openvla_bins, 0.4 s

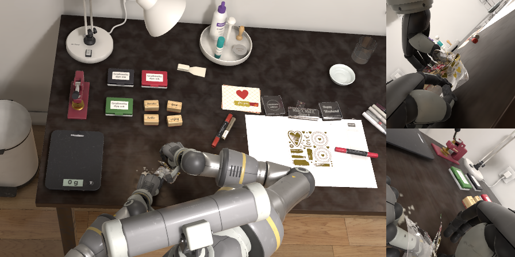R -81 108 1826, -13 45 88, -53 -78 32, 23, tips 12 22 104, 17 57 105, 3 58 105, -11 58 102, -23 60 92. L -122 188 1820, 3 17 98, -33 93 -15, 0, tips 27 -65 79, 24 -92 102, 5 -33 54, -8 -32 50, -18 -32 46. Camera 2360, 12 -56 -82

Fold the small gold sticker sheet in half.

127 131 132 129 129 129 76 129 127 128 128 128 128 128 128 128 128 128 128 128 128 128 128 128 128 128 128 128 0 128 128 128 128 128 128 128 128 128 128 128 128 128 128 128
